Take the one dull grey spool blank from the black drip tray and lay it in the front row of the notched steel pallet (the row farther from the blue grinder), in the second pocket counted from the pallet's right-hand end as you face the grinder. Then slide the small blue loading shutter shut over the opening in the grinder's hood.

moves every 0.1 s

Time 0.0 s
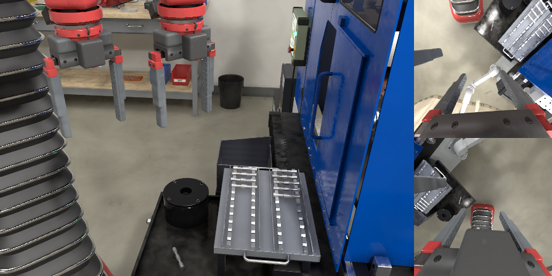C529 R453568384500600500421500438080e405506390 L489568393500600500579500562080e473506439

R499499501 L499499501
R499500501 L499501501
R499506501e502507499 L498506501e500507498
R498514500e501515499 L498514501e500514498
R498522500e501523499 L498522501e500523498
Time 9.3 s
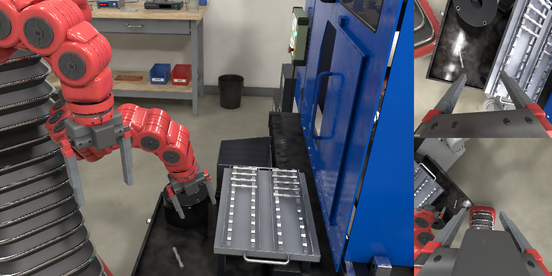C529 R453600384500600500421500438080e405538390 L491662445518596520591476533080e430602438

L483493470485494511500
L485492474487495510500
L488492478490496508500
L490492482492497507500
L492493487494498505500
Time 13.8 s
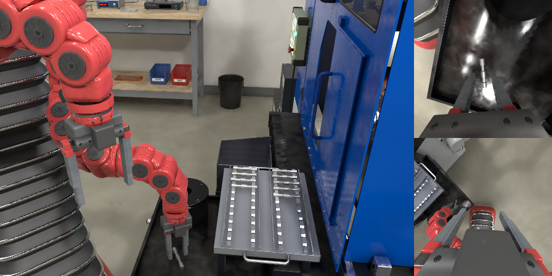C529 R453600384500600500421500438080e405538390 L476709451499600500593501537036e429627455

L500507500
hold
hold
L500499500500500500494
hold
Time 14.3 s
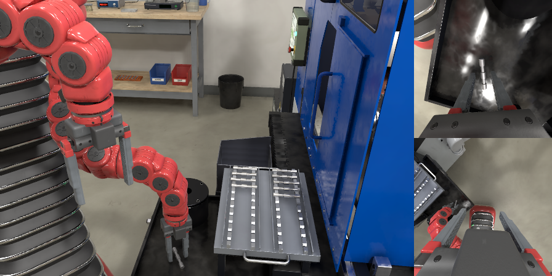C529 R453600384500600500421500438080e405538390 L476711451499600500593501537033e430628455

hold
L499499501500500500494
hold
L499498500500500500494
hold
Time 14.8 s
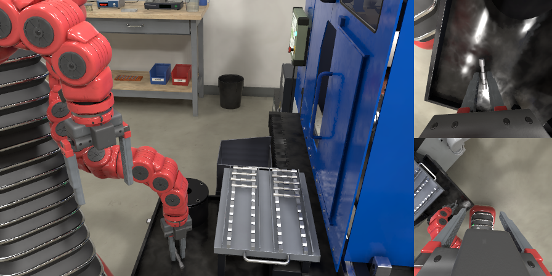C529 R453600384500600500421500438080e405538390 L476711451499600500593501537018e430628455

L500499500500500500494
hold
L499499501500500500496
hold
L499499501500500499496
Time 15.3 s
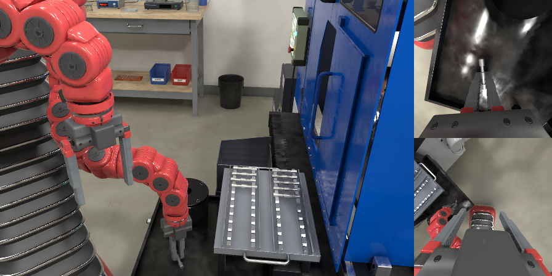C529 R453600384500600500421500438080e405538390 L476711451499600500593501537011e430628455

hold
hold
L500490500
L500479501500501500500
L501465501500502500500e499487494
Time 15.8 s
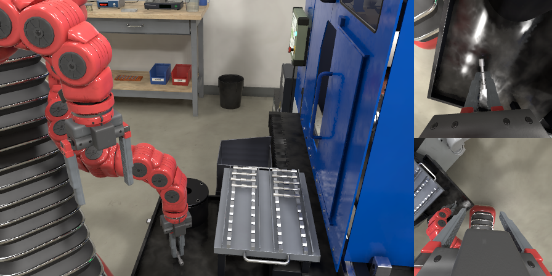C529 R453600384500600500421500438080e405538390 L476708451500600500593500537011e429626454

L501457501500503500500
L501454500501505500500
L502456499501508501500
L503460498501513501500
L505464497501517501500
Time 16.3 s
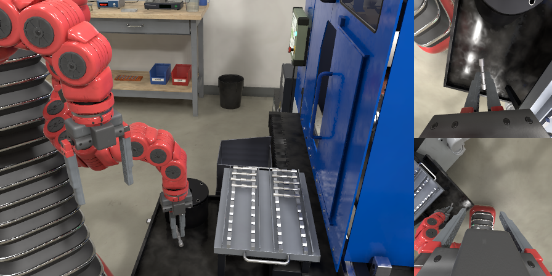C529 R453600384500600500421500438080e405538390 L478688451501600499597500525011e428618451

L505468496501520501500
L505473496501521501500e511485491
L507476496500521500500
L509478497500521500500
L509481497500521500500e512489495
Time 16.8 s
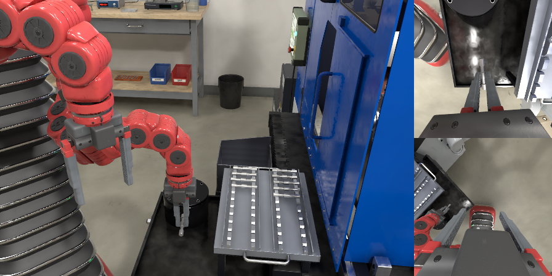C529 R453600384500600500421500438080e405538390 L481677449500600500600500493011e432612448

L509483496500521501500e513488495
L511484495500521500500e514488495
L512485496500521500500
L512487496499521500500
L512488497499520500500
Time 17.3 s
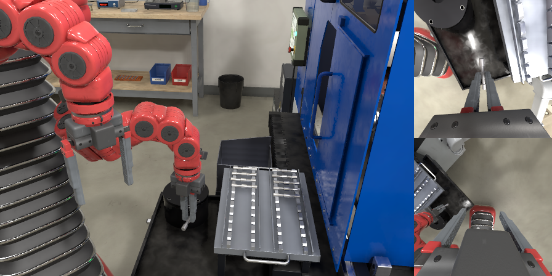C529 R453600384500600500421500438080e405538390 L487671447500600500592500462011e437608446

L512488497499520500500
L513488497500520499500
L513490497500520500500
L513491497500520500500
L513493496499521500500
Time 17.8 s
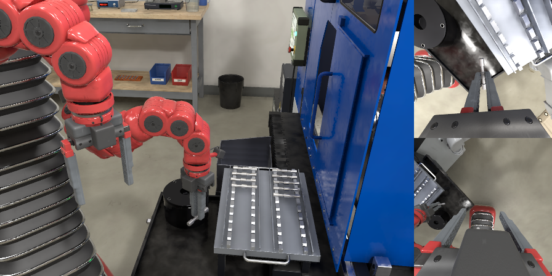C529 R453600384500600500421500438080e405538390 L493667445500600501576501435011e444605446

L515493496499521500500
L516494497499521500500
L517494498500520499500
L517496498500520499500
L518497498499520499500
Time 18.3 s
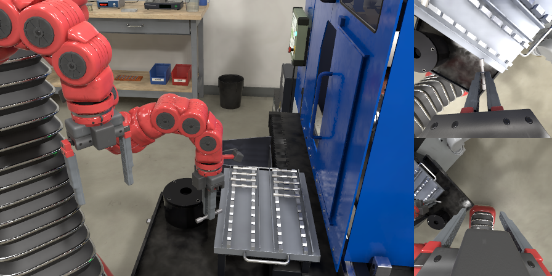C529 R453600384500600500421500438080e405538390 L501665443500600501551501414011e451603447

L519498497499520500500
L520499496499521500500
L521499496499521500500
L522499496499521499500
L523500496499520499500
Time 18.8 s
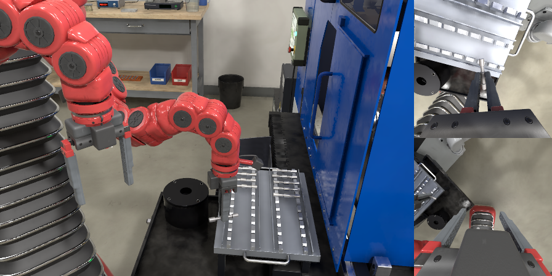C529 R453600384500600500421500438080e405538390 L510665442499600501521501402011e462602452

L523500496499520499500
L523501496499520499500
L522501496499520499500
L518502497499517499500
L514500498499513499500
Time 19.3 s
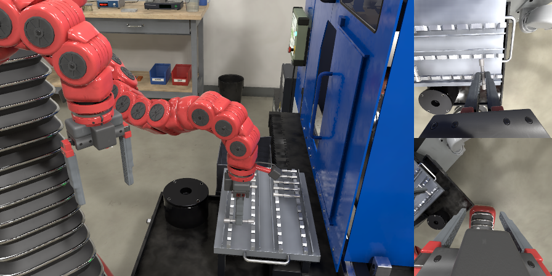C529 R453600384500600500421500438080e405538390 L520667440500600501492501400011e474599458

L507500499
L503499499
L500498500499501500500
L499498500
hold
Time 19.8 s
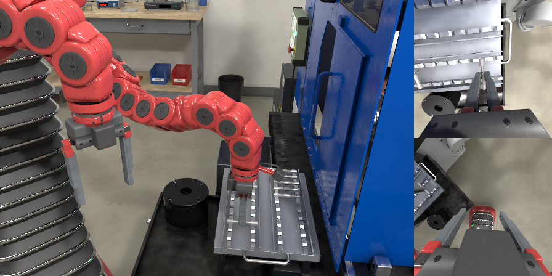C529 R453600385500600500421500438080e405538390 L522667439500600500487500401011e476598460

hold
L499501500
L498503500
L498507500
L497510500
L498512500500499500500
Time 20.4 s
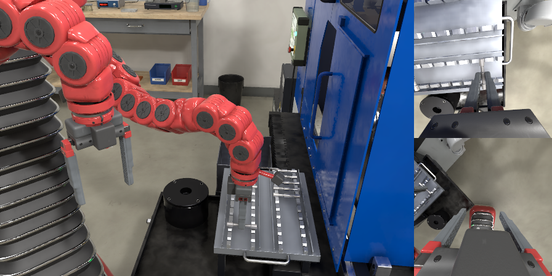C529 R453600384500600500421500438080e405538390 L521670439500600500487500401011e476600461

L498512500
L499509500500499499500
L499507500
L499503500500500499500
hold
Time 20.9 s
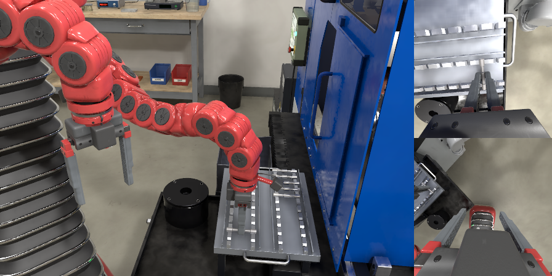C529 R453600384500600500421500438080e405538390 L521674439500600500488500401011e476602461

hold
hold
L498500501500500500525
hold
hold
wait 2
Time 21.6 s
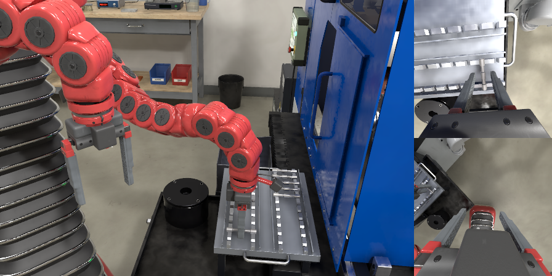C529 R453600385500600500421500438080e405538390 L521675439500600500488500401036e476602461

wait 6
L499498500
hold
hold
hold
L499488500500500499500
L499477500500500498500
L501464500500500494500
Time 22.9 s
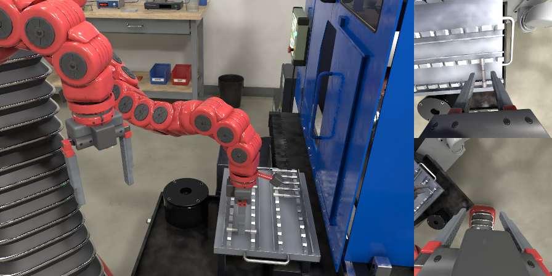C529 R453600384500600500421500438080e405538390 L521670439502600500488500401036e475601460

L503457501500500491503
L506454505499500487500
L509455511499499484500
L511460517499499482500
Re501500498 L513463520499499482500e476503484
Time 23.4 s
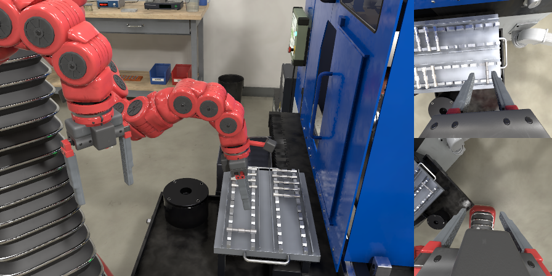C529 R453600384500600500421500438080e405538390 L525651443524597497489499401039e462595451

L515465523500499482500
L517467524500499481500
L517468527500499481500
L518470529500499481500
L519469530500499481500
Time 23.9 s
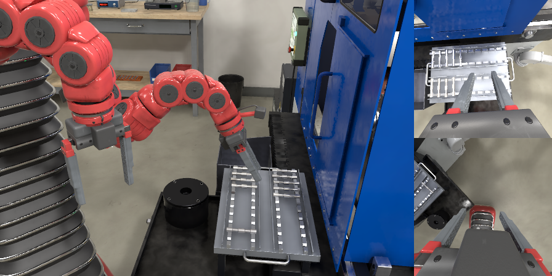C529 R453600385500600500421500438080e405538390 L533637454550587494490499400039e454596449

L520468530500498481503e491504506
L520467530500498480500
L518467531500497480500e494508508
L518469530500497480500e495510509
L518470530500497481500e495510510
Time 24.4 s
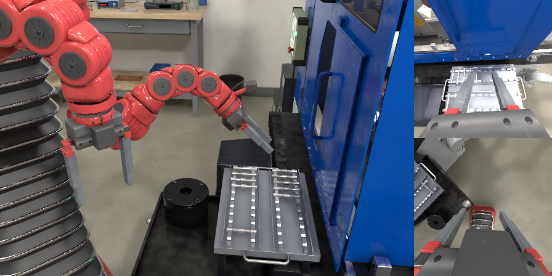C529 R453600384500600500421500438080e405538390 L542624467572569495493500400042e451598452

L519471530500498481500
L519470531500498481500
L518469532499498480500e500510515
L517470531499498481503e502513517
L514474526500498483500e502513515
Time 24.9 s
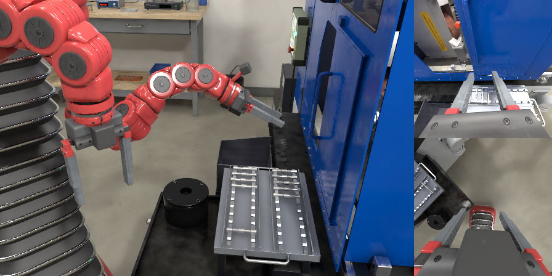C529 R453600384500600500421500438080e405538390 L550611480589546496496500400045e451601459

L510479520500498487500
L505487511
hold
hold
hold
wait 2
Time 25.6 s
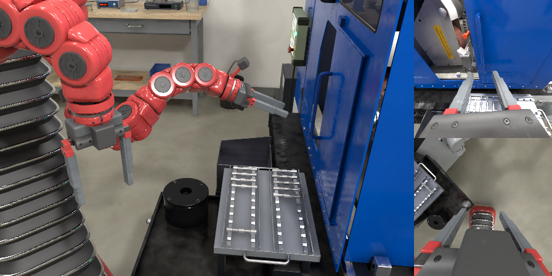C529 R453600384500600500421500438080e405538390 L552607484593538498497500400045e452603462

L504498500500499499495
L511497500
L520497500500497499500
L526497501500496500500e520500505
L529496501500495500500e522501506
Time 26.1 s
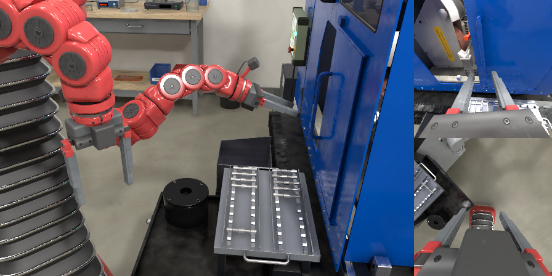C529 R453600384500600500421500438080e405538390 L559607484593537501501501400040e456602462

L529497500500495500500
L529497500499495499500
L528496500499495499500
L524496500499496499500
L517497501500497499500
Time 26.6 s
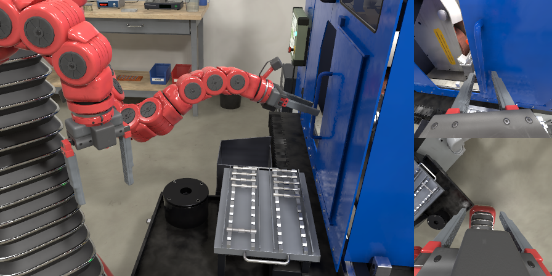C529 R453600384500600500421500438080e405538390 L573606484592538509509500400040e466602465

L509498501
hold
hold
L499498500500500500495
hold
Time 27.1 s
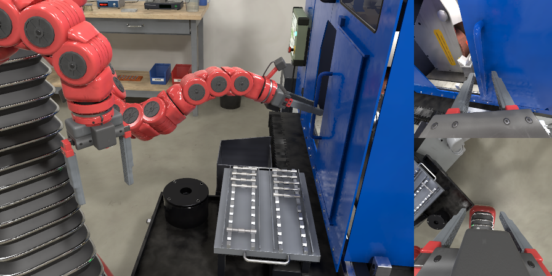C529 R453600385500600500421500438080e405538390 L575606484592537510510500401035e468602466

hold
L499498500500500500495
hold
L498498500500500500495
hold
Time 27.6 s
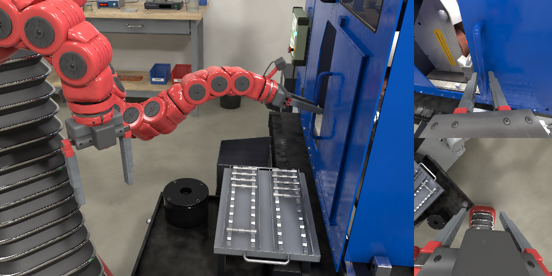C529 R453600385500600500421500438080e405538390 L575606484592537510510500401025e468602466

L498498500500500499495
L499498501
L499498501500500500495
hold
L499498500500500500495
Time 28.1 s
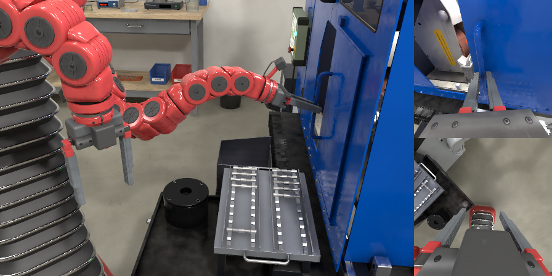C529 R453600385500600500421500438080e405538390 L575606484592537510511500401010e468602466

hold
L498499500500500500497
hold
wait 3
L499499502
L499499504
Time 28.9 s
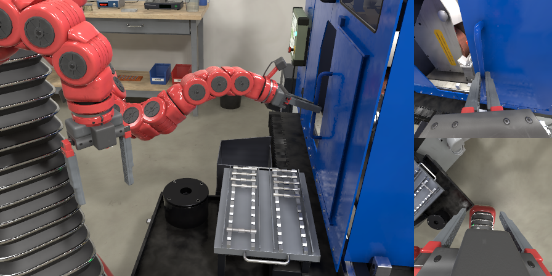C529 R453600385500600500421500438080e405538390 L575606484592537510511500401010e468602466

L499499507
L500498511
L501498516
L501498519
L502498523
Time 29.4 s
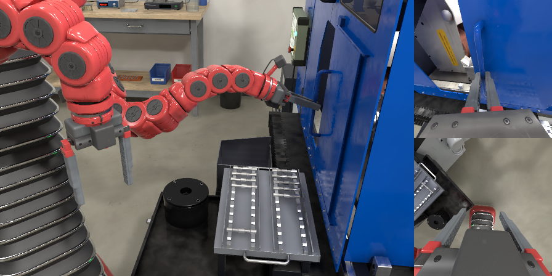C529 R453600384500600500421500438080e405538390 L576606489592537509510500401010e469602469

L502498525
L502498527
L502498528
L502498528
L502498528
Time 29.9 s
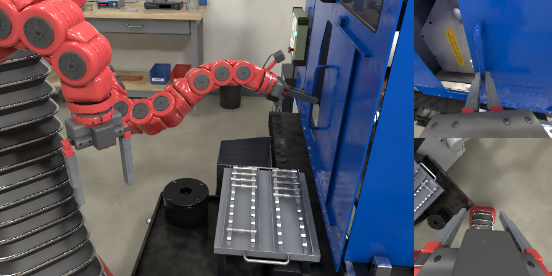C529 R453600384500600500421500438080e405538390 L577606500592538509510500400010e472602476

L502498528
L502498528
L502498528
L501499528
L501499529
